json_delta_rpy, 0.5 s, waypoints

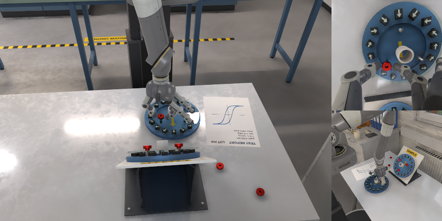R 362 -30 798, 0 0 -100, 37 93 0, 33, tips 0 -29 176, 30 125 157, 0 27 178, -30 124 157. Base. Camera 1176 -184 1600, -71 15 -69, 20 98 1

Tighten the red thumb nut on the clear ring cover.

{"arm": {"position": {"x": 0.9, "y": 0.0, "z": 0.1}, "rotation": {"roll": -0.1, "pitch": -0.5, "yaw": -1.7}, "grip": 0.05, "thumb": {"thumb_x": 0.0, "thumb_y": 12.4, "thumb_z": -3.0}, "index": {"index_x": 0.0, "index_y": -7.0, "index_z": 6.0}, "middle": {"middle_x": 0.0, "middle_y": -18.2, "middle_z": -4.9}, "ring": {"ring_x": 0.0, "ring_y": -6.0, "ring_z": 5.0}}, "base": {"forward": 0.1, "left": 0.0, "turn_left": 0.0}}
